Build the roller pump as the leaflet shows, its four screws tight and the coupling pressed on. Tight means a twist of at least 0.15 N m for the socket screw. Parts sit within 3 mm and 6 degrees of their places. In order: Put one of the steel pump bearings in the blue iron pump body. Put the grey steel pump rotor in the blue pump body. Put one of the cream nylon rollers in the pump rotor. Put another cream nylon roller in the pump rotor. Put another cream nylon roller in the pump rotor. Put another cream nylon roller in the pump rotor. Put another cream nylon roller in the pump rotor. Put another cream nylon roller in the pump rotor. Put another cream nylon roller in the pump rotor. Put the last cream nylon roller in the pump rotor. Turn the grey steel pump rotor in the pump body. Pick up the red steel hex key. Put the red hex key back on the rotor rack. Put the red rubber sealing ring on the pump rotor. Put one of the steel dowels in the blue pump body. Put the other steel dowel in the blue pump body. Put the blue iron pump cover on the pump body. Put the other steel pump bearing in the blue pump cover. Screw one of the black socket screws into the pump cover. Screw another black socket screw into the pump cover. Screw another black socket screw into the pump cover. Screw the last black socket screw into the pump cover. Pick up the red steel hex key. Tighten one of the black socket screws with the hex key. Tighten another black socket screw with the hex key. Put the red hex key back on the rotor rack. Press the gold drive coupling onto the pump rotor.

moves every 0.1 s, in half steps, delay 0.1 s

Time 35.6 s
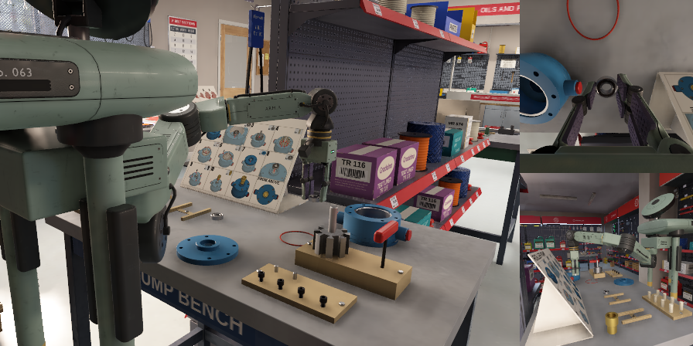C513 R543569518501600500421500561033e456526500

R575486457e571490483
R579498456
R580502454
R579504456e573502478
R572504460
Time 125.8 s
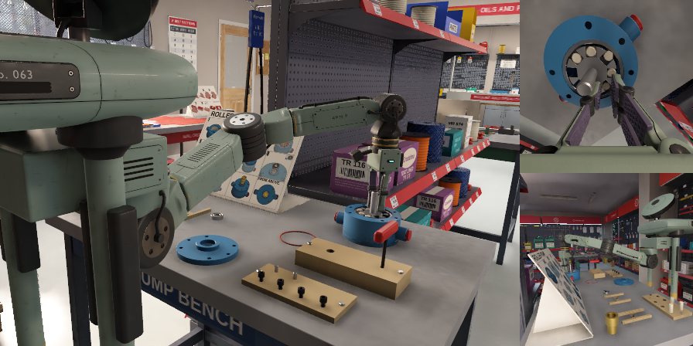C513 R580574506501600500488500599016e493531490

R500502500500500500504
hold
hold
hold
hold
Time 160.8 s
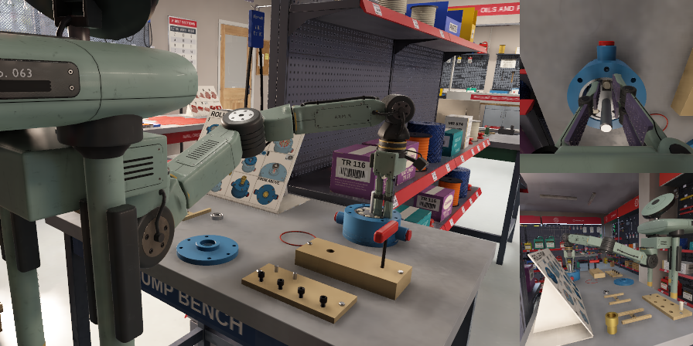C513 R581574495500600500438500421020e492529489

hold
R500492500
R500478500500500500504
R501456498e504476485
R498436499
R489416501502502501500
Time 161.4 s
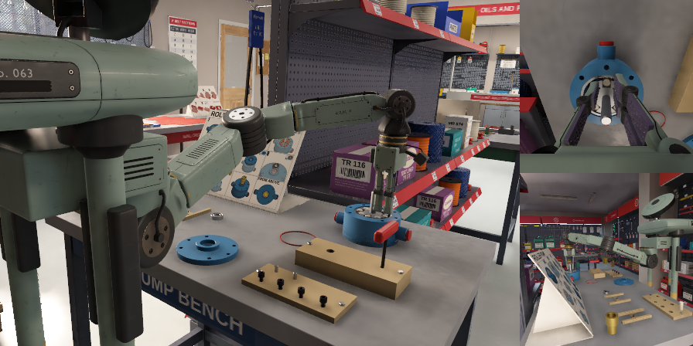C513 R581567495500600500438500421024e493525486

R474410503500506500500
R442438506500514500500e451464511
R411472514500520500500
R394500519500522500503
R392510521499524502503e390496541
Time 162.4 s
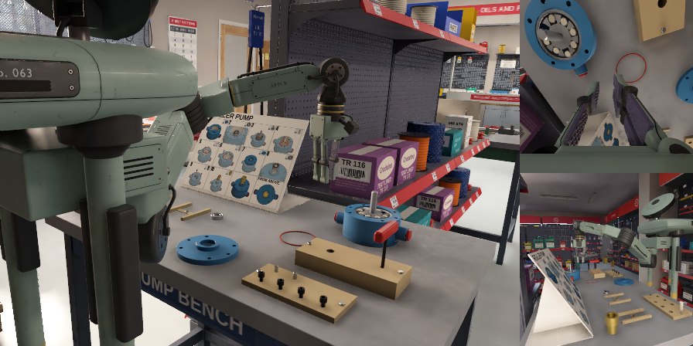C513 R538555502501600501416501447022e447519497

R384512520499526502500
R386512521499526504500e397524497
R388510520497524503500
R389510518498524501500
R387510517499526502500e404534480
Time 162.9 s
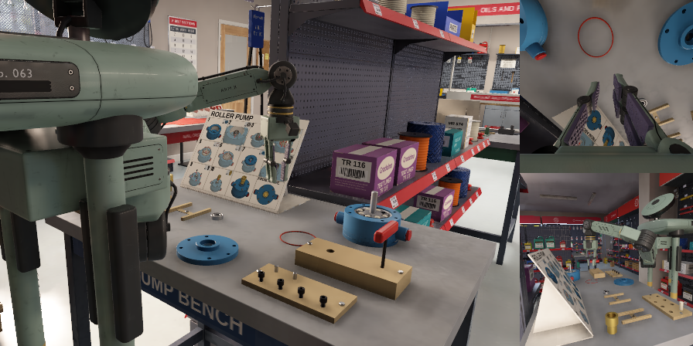C513 R508557507501600501405501467022e420527496

R389510516499526502500e404516466
R393510517499524502504e407506456
R391512518499524502500e409500447
R389512518499526502500e413502441
R387510517499526502497e417500434
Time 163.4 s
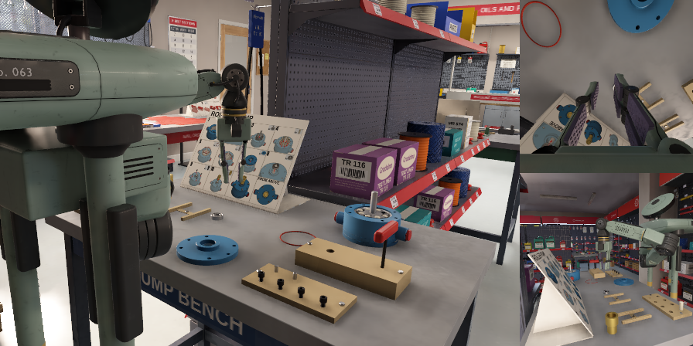C513 R479560512501600501401501490026e395530484

R387508517499524502500e424504432
R389508516499524502500e435502431
R392508514499524502500e440504433
R393506517500524500500e449500431
R393506519500526500500e454500435
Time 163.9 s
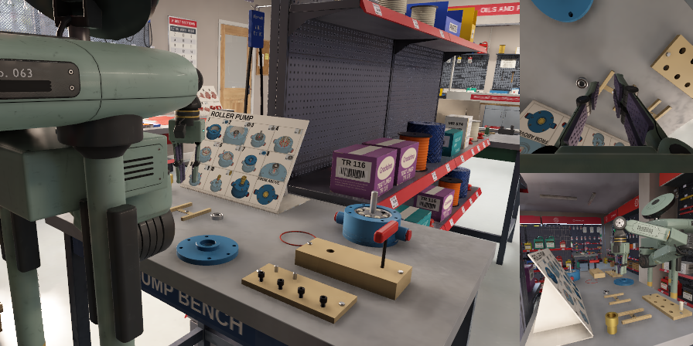C513 R449562516501600500401500513024e377531466

R391508518499526502500e463496435
R391508518499524502500e468498439
R393508517499524502500e473508450
R393508517501524502500e477498450
R391510518501524502500e480502455
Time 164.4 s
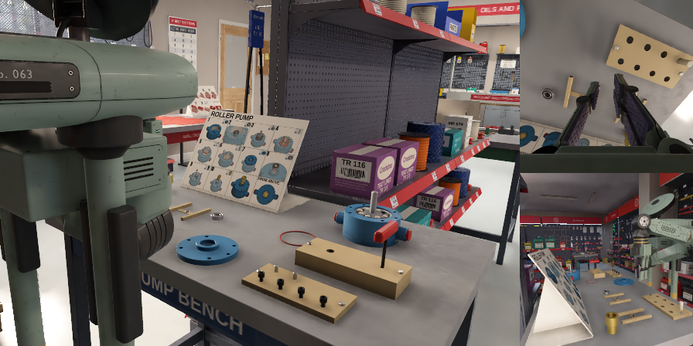C513 R420564521501600500406501535024e369531451

R389512518500526500500e483510466
R393512519500526500500e491500468
R393514519501524502500e493498475
R397522518501522502500
R413538519502520501500
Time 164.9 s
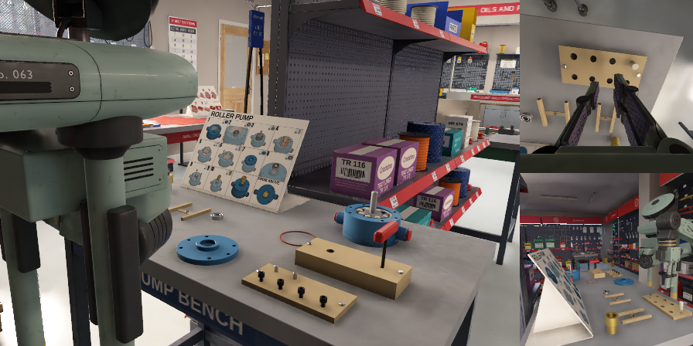C513 R391567526501600500417501555024e365534443

R444556513501512502500e489532495
R477562508
R499548502501502502500
R504530501
R502518501500500500500
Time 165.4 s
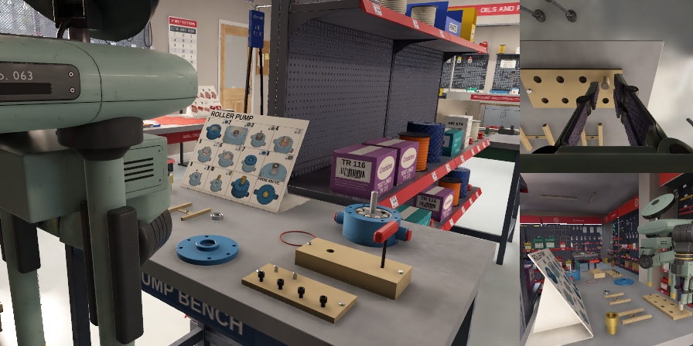C513 R381581529500600501422500562024e363541442

R502510499
R502506501
R502502501
R502502501
hold
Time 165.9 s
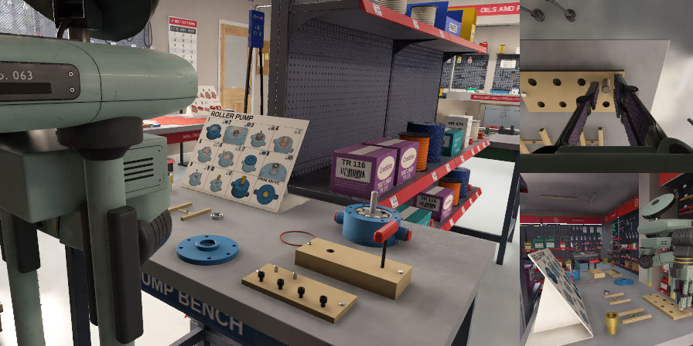C513 R381583529500600500421500562024e362542442

hold
hold
R500500500500500500476
hold
hold
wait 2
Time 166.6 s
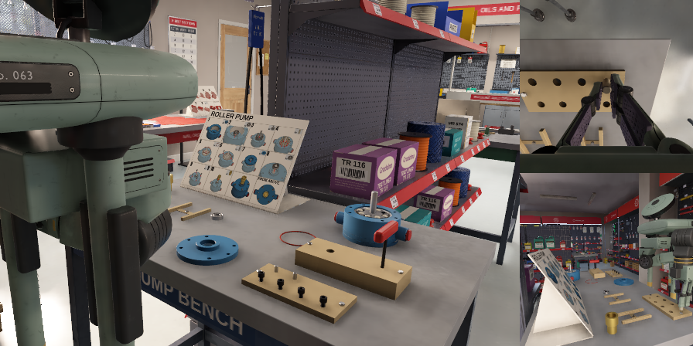C513 R381583529500600500421500562012e362542442

hold
hold
hold
hold
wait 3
R500490500
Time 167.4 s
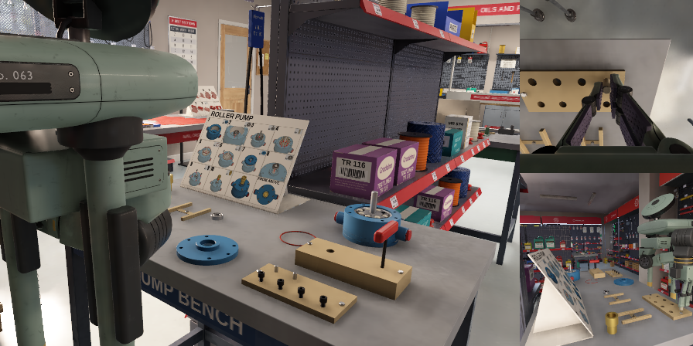C513 R381583529500600500421500562012e362542442

R500476500e504482501
R500456500
R504440499
R522428496500504500500e514462508
R544426492500510500500
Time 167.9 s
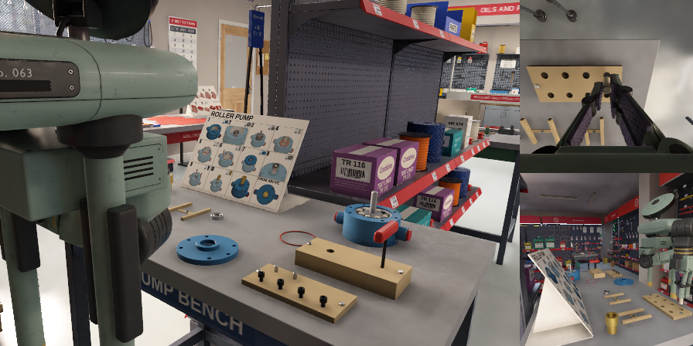C513 R383570528501600500422500562012e365536443

R574444490500518500500
R595474490500522500500e513480518
R607488489498524499500
R610490486498526499500e517486528
R613490483500526500500
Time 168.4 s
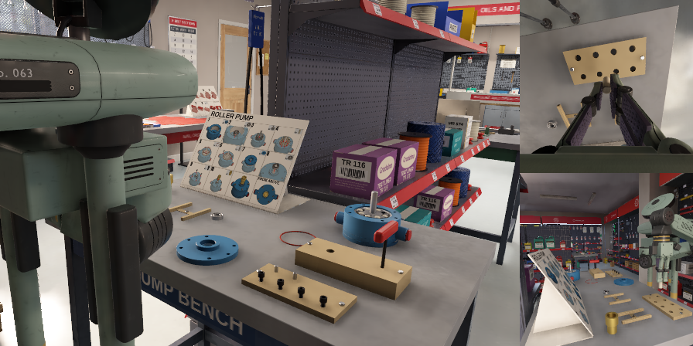C513 R408562525500600500436500577012e369530449

R616490482501524498500e521484535
R615490483499524498500
R608490486498524499500e531482544
R608490486500526500500e534494554
R609490484501526498500
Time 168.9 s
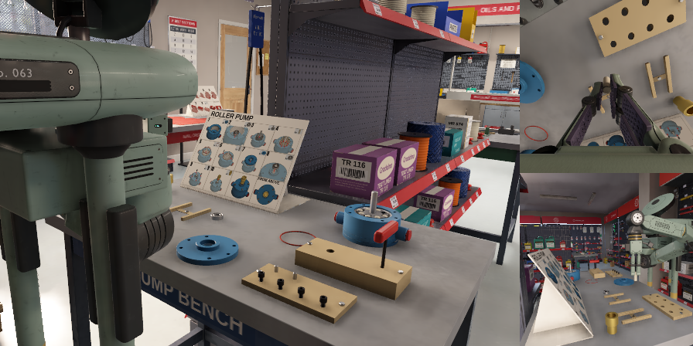C513 R438559521499600500455499589012e376526460

R611492484499524498500
R608492486499524498500e550498564
R611490484500524500500
R609490484500524500500e564498566
R609490484501524498500
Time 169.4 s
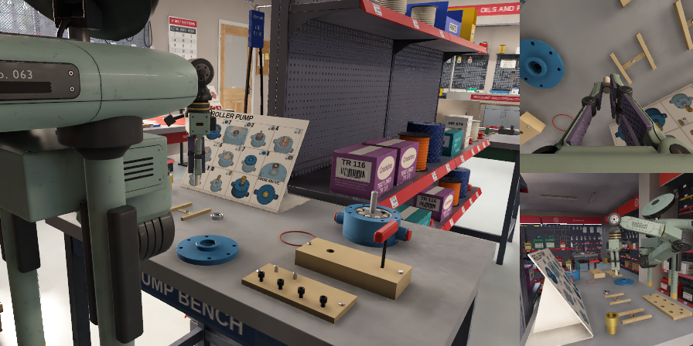C513 R467556516499600500476500597012e391524478

R606492485501524498500
R608492486501524498500
R613492485501526498500
R612492487501526498500
R614492487500524500500
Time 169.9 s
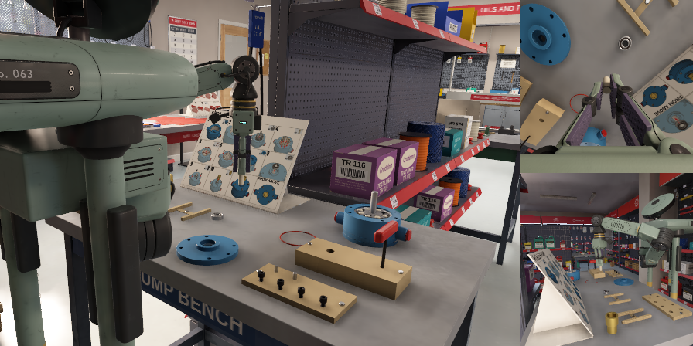C513 R497554512500600500500500600012e414522492

R612494487500524500500
R611494484501524498500e599492525
R608492486502524499500
R606492487502524499500
R610492488501526498500e603496503
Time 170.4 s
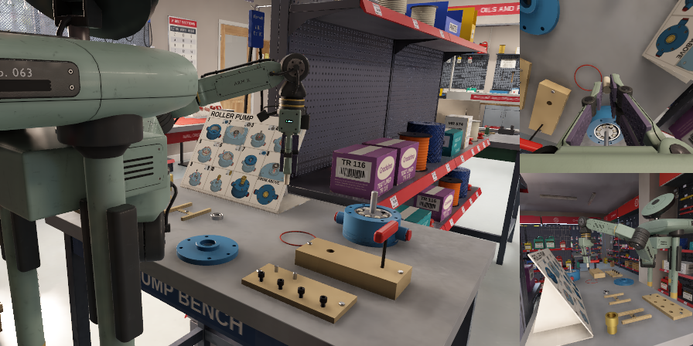C513 R526552508499600500522500598012e442521498

R610492488501526498500
R608490486501524498500
R609490484501524498500e609500482
R608490486502524499500
R611488484502526499500
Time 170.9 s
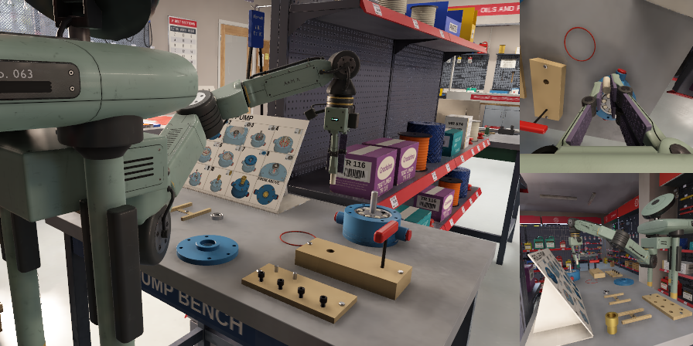C513 R555549504499600499543501590011e472520494

R611492484502526499500e615504454
R608500488503524497500
R592524491503520497500
R570550495501516498500
R541566502
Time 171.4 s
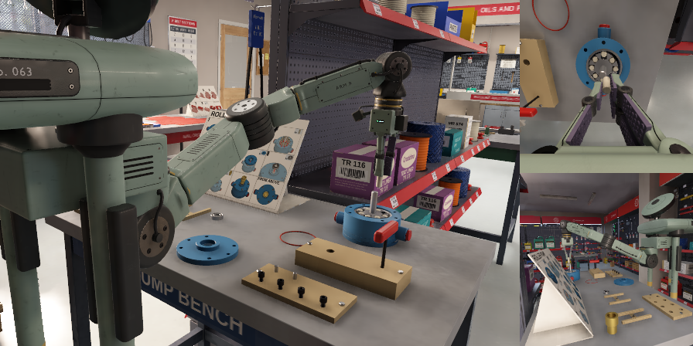C513 R581553500500600500561501579011e499525482

R515564504e495526517
R501548504
R498528501
R500516500
R499508502
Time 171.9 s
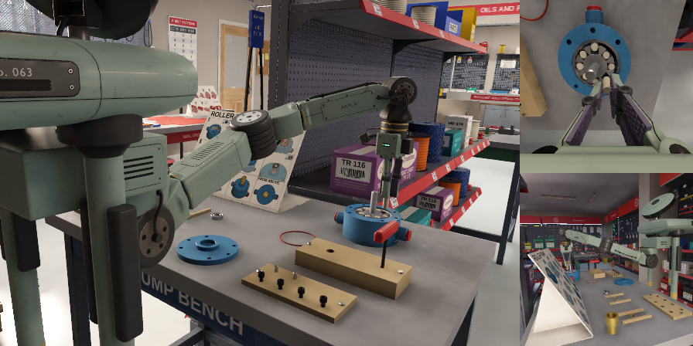C513 R583564500500600500562500579011e498530486

R498506499
R498504499
R498504499
hold
hold
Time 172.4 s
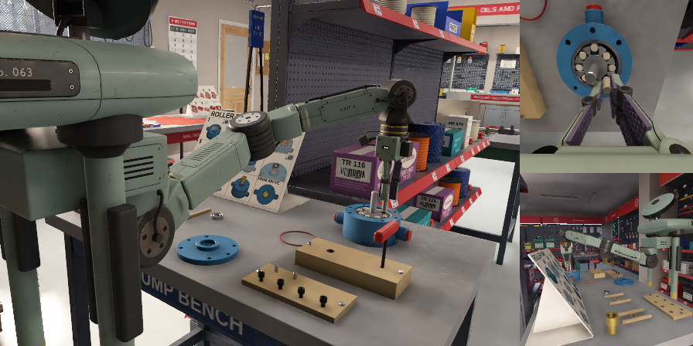C513 R583565500500600500561500579011e497530486

hold
R501502498
R500506500
R500506500
R502506501
R502506501
R500506500
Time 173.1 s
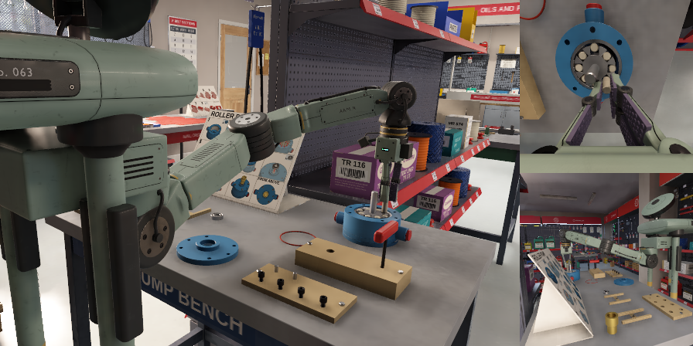C513 R583567500500600500561500579011e497531487

R500504500
hold
hold
R500506500
R500510500
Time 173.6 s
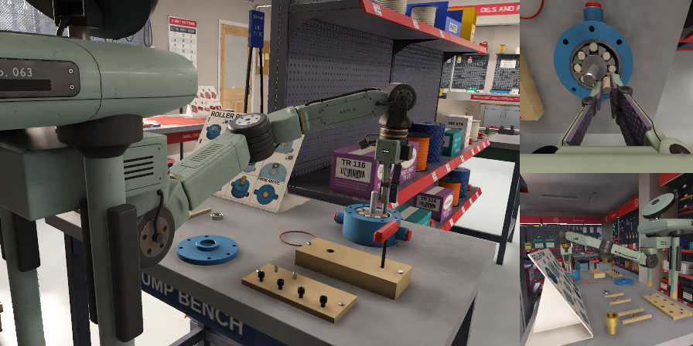C513 R583568500500600500561500579011e497531487

R500514500
R500516500
R499518502
R499518502
R498516499
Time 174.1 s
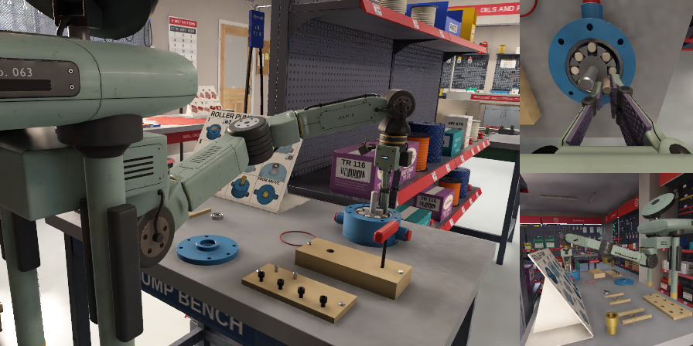C513 R583572501500600500562500579011e496534488

R498512499
R500506500e498496499
hold
hold
hold
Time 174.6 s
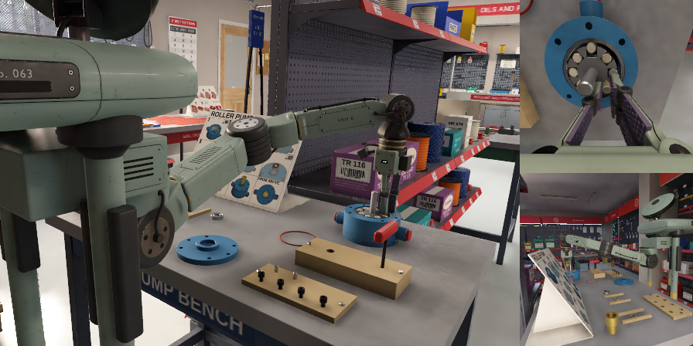C513 R583574500500600500561500579011e496534489

R500500500500502500504
hold
R500500500500500500507
R500502500
R500502500500500500514
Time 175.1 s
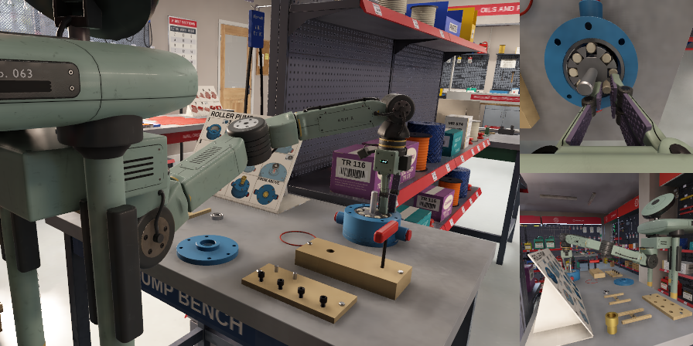C513 R583574500500600500562500579012e496534489

hold
hold
R500502500500500500491
hold
hold
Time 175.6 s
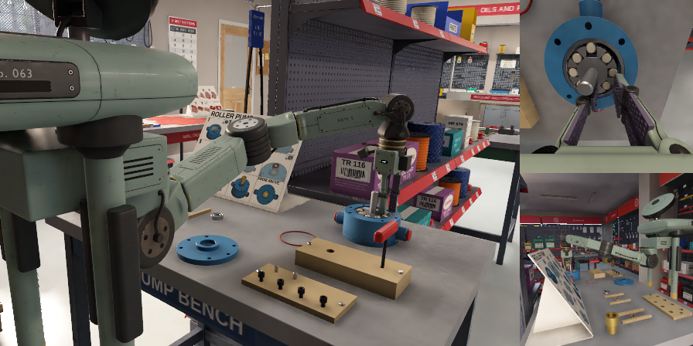C513 R583574500501600500562500578017e495534489

R500502500500500500503
hold
hold
hold
R500494500
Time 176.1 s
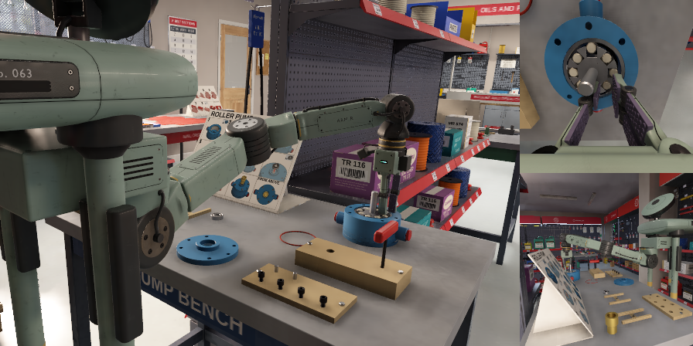C513 R583574500501600500562500578019e495534489

R500482500
R498468499
R498456499500500500505
R500450500
R502448501500500500503
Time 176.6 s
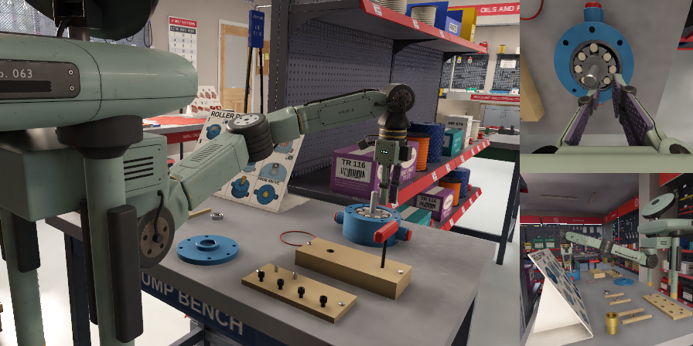C513 R583565500501600500562500579025e497530486

R498450501
R492452500502500501506e503472482
R478470498
R464488494500500500511
R466502496
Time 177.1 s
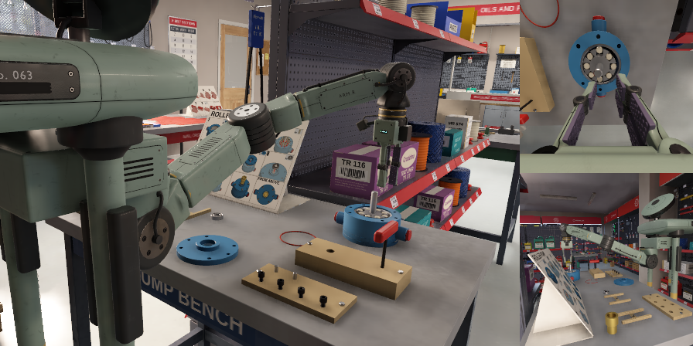C513 R579556500501600500562499579034e494525486

R478504498
R490504497
hold
hold
R498510499499500502496
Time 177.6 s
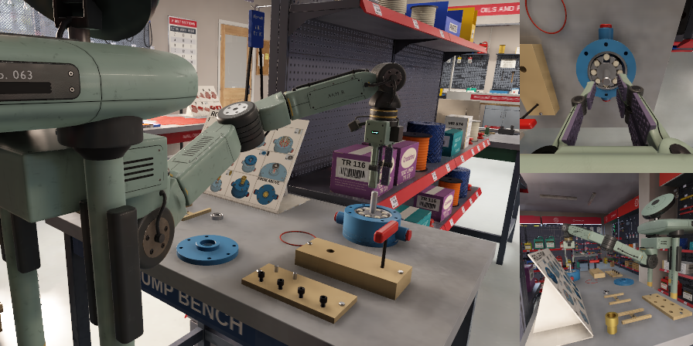C513 R576556499501600500562500579034e490525488

R498518499500500500493
R498526501
R498528501500500500496
R500530500
R500532500e493508510
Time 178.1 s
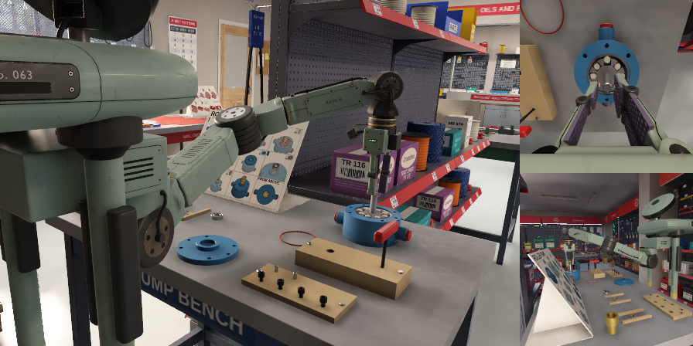C513 R575563499500600500562500578025e489529491

R498530501
R498524501
hold
hold
hold
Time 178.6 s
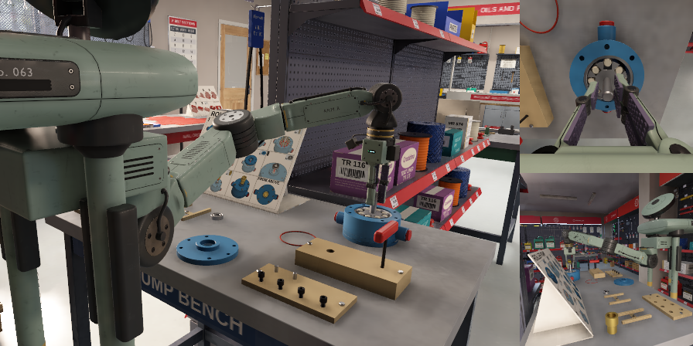C513 R575568500500600500562500579025e487530492

R500500500
R502502501500500500497
hold
R500500500
hold
R500500500500500500497
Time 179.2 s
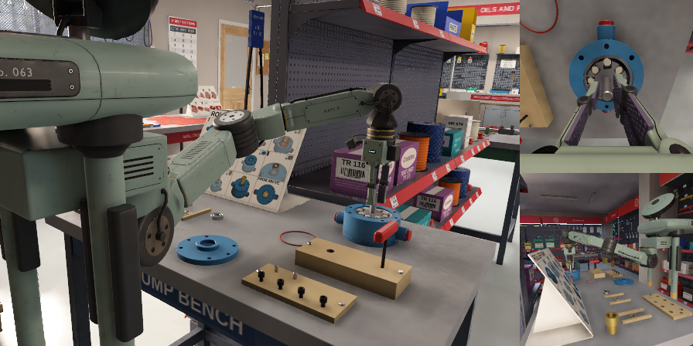C513 R575568500500600500562500579022e487530492

R502500501
hold
hold
hold
R500500500500500500491
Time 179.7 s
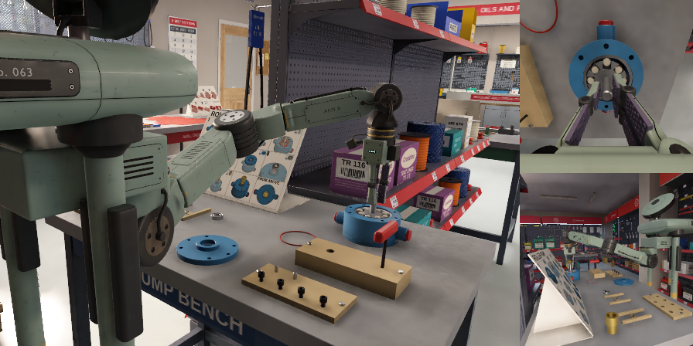C513 R575568500500600500562500579019e488530492

hold
hold
hold
R500500500500500500494
R500500500500500500504
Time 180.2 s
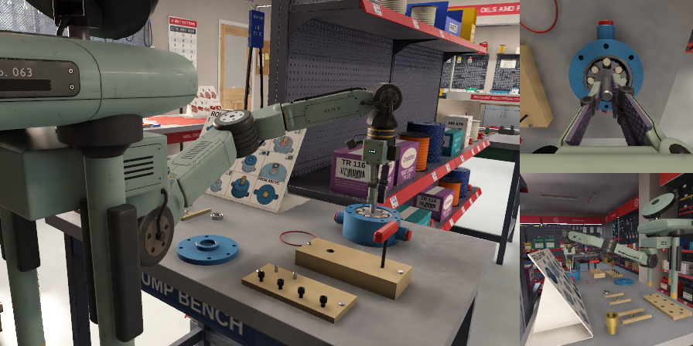C513 R575568500500600500562500579015e488530492

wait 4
R501498498500498500500
R501498498500496500500
R501498498500494500500
R501498498500490500500
R501500498500486500500
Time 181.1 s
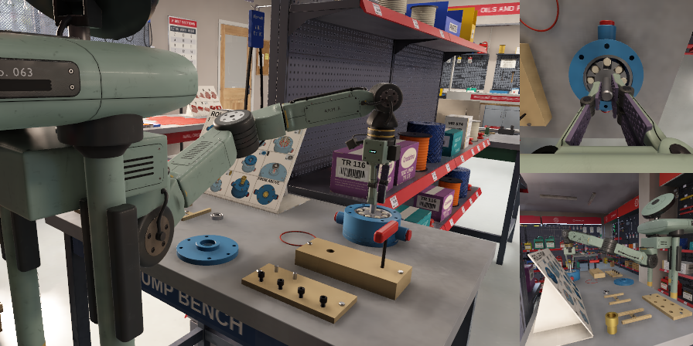C513 R575568500500600500559500581015e488530492

R500500500500482500500
R500500500500478500500
R500500500500474500500
R500500500500472500500e499492498
R500500500500470500500
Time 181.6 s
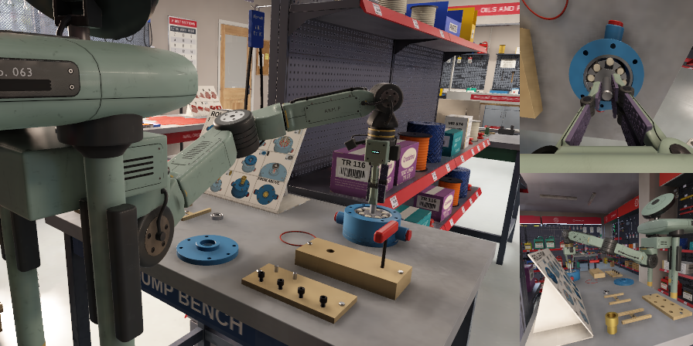C513 R575568500500600500543500590015e488529492

R500498500500468500500
R500498500500468500500
R500498500500468500500
R500498500500470500500
R500498500500470500500e499492496
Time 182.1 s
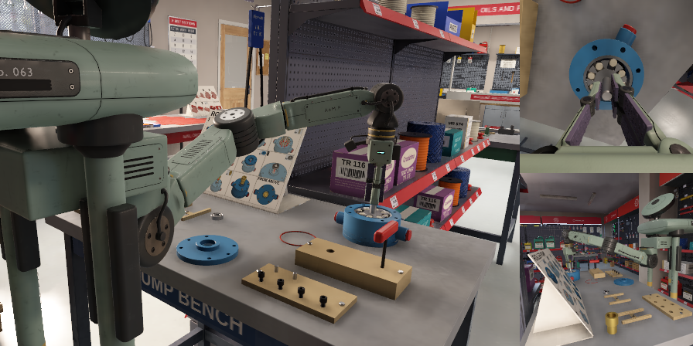C513 R575568500500600500515500599015e488529492

R500498500500468500500
R500498500500468500500
R500498500500468500500
R500498500500470500500
R500498500500470500500e497492497
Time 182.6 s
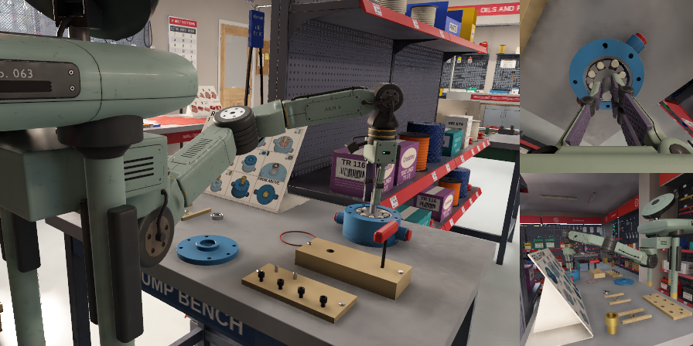C513 R575568500500600500487500599015e488528491

R500498500500468500500
R500498500500468500500
R500498500500468500500
R500498500501470498500
R498498499501468498500
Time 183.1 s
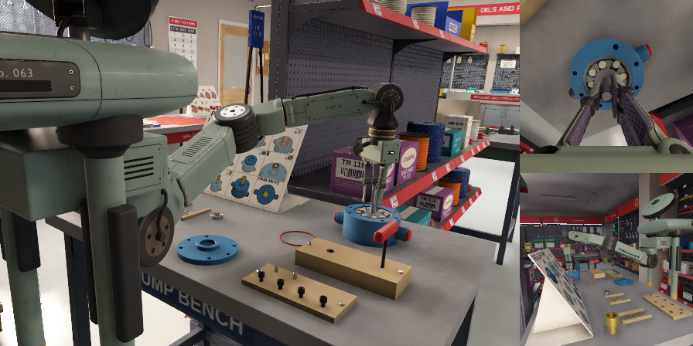C513 R575568500500600500459500591015e487527491

R498498499500468500500e497490497
R498498499500468500500
R500498500500470500500
R500498500500472500500
R500498500500474500500
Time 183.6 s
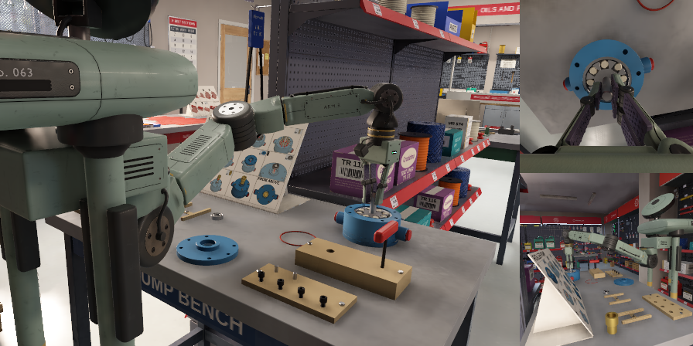C513 R575568500500600501435500576015e487525490

R500498500500476500500
R500498500500480500500
R500498500500484500500
R500498500500488500500
R500498500500492500500e499492496
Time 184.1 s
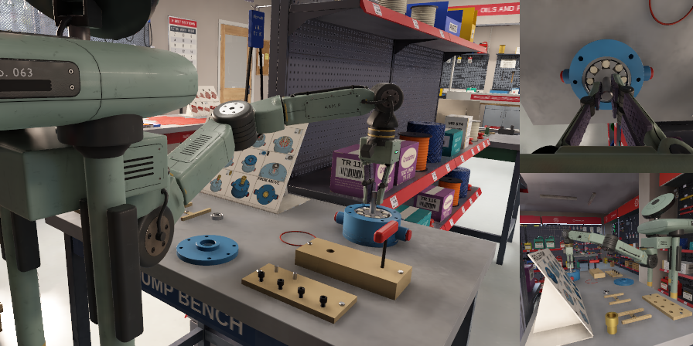C513 R575568500500600501422500563015e487525490

R500498500500494500500
hold
hold
hold
hold
hold
R500496500
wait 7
R500496500500502500500
hold
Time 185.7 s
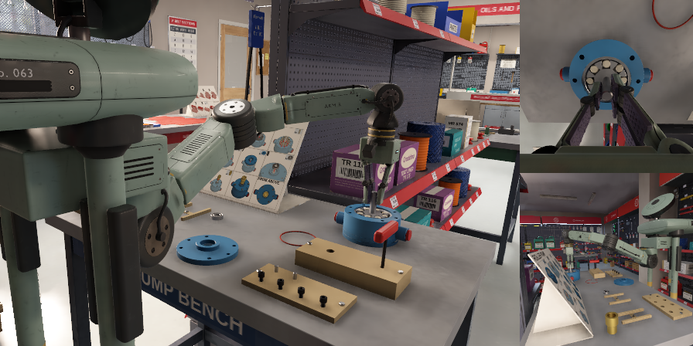C513 R575568500500600501420500560015e487524490

hold
R500496500500502500500
hold
R500494500500502500500
hold
R500494500500502500500
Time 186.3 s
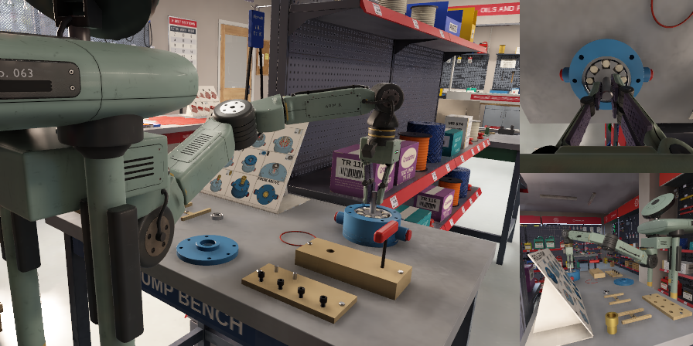C513 R575568500500600500421500562015e487524490

hold
R501494498501502498500
hold
hold
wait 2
R501496498500500500507
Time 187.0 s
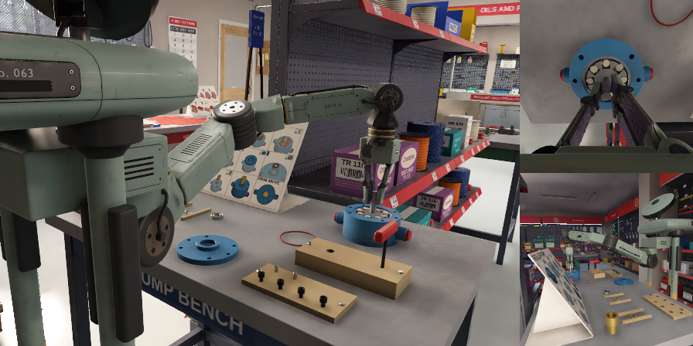C513 R575568500500600501422500563015e487524490

hold
R498496499500500500514
hold
hold
R500502500500500500490
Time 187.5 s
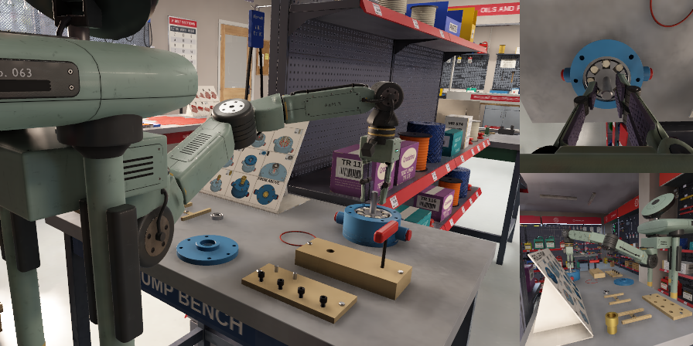C513 R575567500500600501422500563029e487524490

hold
hold
hold
hold
R500500500500500500507
hold
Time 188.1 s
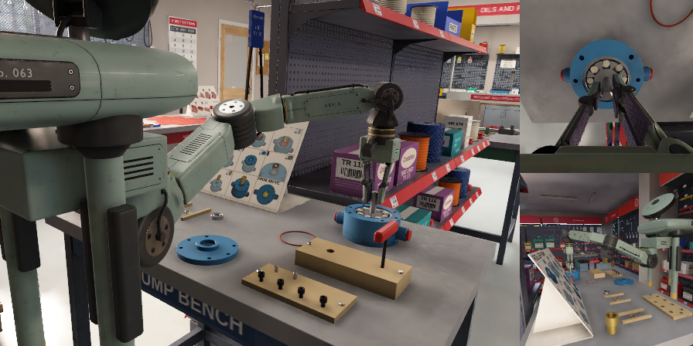C513 R575567500501600501422500563019e487524490

hold
hold
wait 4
R500502500
hold
hold
